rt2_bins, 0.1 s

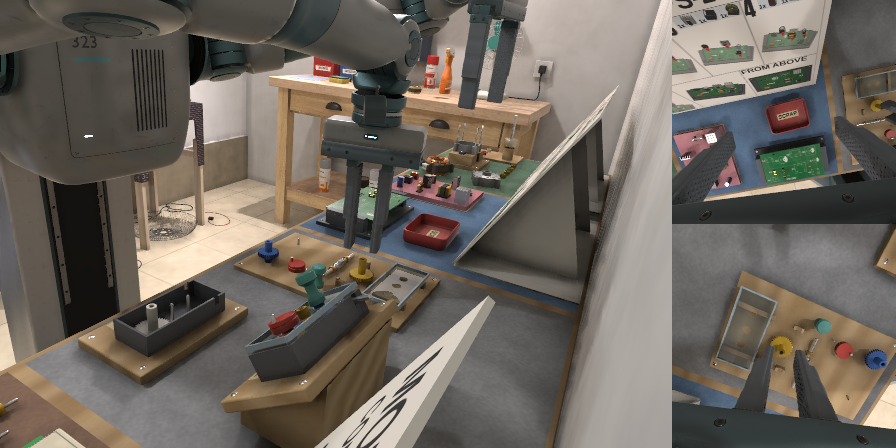R 521 98 71, 0 -1 -100, -95 -32 1, 26. L 575 345 261, 0 0 -100, 0 -100 0, 128. Camera 820 -436 342, -50 78 -38, 82 57 8

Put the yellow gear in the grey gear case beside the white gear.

0 128 128 128 128 128 128 204 128 128 128 128 128 128 0
